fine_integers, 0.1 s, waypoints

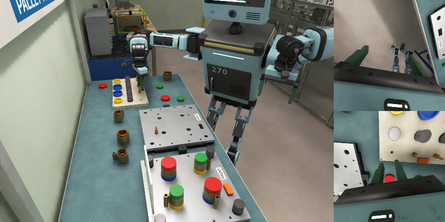R 404 -405 998, 0 0 -100, -47 -89 0, 30. L 373 294 1127, 0 0 -100, 0 -100 0, 110. Base. Camera 1296 372 1589, -69 -46 -55, -55 83 0
40357,-40495,99822,-30485,7529,-43,2963,37293,29395,112710,31404,9,7,11000,0,0,0

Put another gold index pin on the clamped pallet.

35667,-46116,97785,-30363,7904,38,2963,37324,29392,112658,31418,10,12,11000,-6,-20,-12
